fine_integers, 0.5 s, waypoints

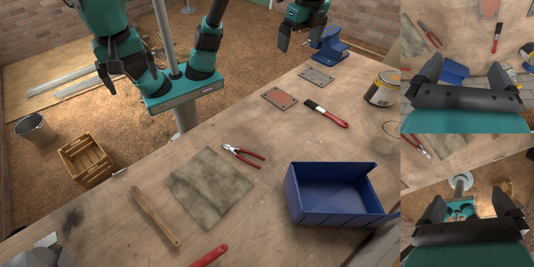R 572 -246 396, 0 0 -100, 0 -100 0, 94. L 606 238 352, 0 0 -100, 11 99 0, 94. Camera 1025 -245 680, -60 19 -78, 43 90 -11
57155,-24641,39595,31416,3,-6,9400,60583,23831,35205,-1774,-31366,-4,9400

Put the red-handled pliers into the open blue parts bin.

57160,-24647,39602,31417,1,-1,9400,61726,18659,29239,-9867,-29818,-25,9100
